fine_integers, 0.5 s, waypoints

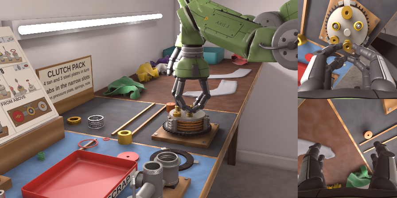R 416 -336 142, 0 0 -100, 63 78 0, 126, tips 18 -74 147, 18 74 146, -18 74 146, -18 -74 147. L 355 -12 103, 0 0 -100, -94 -33 0, 17, tips 19 16 146, 18 -17 146, -18 -6 142, -18 6 142. Base. Camera 247 833 391, 25 -92 -29, -96 -26 -1
41553,-33596,14159,10462,29599,11,12610,1797,-7449,14688,1842,7420,14634,-1842,7379,14644,-1842,-7399,14671,35461,-1230,10287,25587,-18154,-14,1725,1881,1637,14608,1842,-1687,14596,-1842,-571,14197,-1842,552,14202,0,0,0

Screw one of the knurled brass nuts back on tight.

41541,-33631,14107,10466,29609,5,12610,1803,-7439,14692,1842,7411,14640,-1842,7313,14700,-1842,-7380,14690,37345,-1601,10339,12118,-28982,-25,265,1865,-28,13920,1842,607,13609,-1842,425,13671,-1842,-570,13609,6,4,0
